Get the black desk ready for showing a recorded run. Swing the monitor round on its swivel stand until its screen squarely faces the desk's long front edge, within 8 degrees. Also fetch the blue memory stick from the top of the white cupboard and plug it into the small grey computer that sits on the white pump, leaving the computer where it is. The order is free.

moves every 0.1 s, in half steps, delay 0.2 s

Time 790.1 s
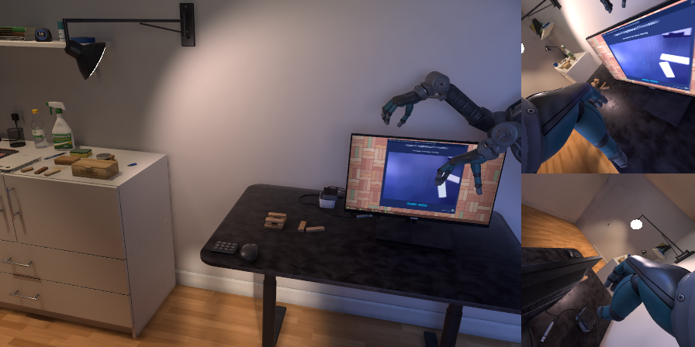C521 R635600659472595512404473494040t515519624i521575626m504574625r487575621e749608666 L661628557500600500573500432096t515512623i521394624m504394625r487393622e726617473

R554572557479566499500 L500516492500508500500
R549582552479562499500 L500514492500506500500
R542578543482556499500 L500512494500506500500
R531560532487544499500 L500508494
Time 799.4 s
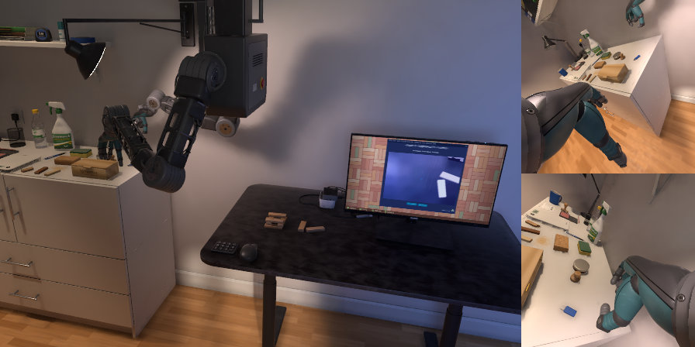C521 R348642748486599504428487568023t517521607i516574608m506544575r490540566e461621723 L361634628500600500567500426096t515512623i521394624m504394625r487393622e428616542

R489572497500500492500i500498498r500500501
R490572496500500492500t500497500i500499499m500500501r500500501
R489570495498500493500t500500499i501496499m500500499r500500499
R490566496498500493500t500499500i500499500m499500500r500499500
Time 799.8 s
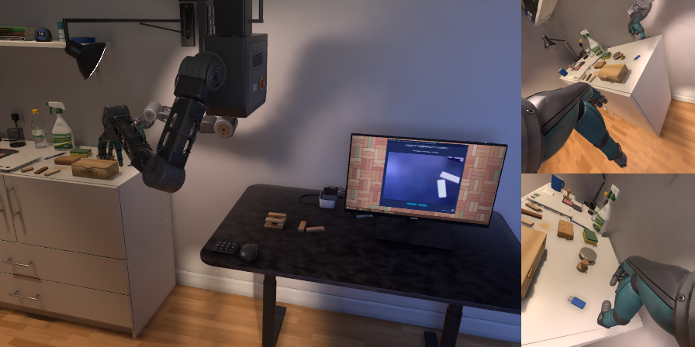C521 R346658747492600503428492569020t517523607i516573608m507543574r490540566e458621720 L361634628500600500567500426096t515512623i521394624m504394625r487393622e428616542

R491556497498500493500t500503499i500497499m500500499r500500499
R493546496t500501500i500499500m500500501r500500501
R493536496500500497500t500503500i500497500m500500499r500500499
R496528499500502497500t500499501i500500501m500500501r500500501
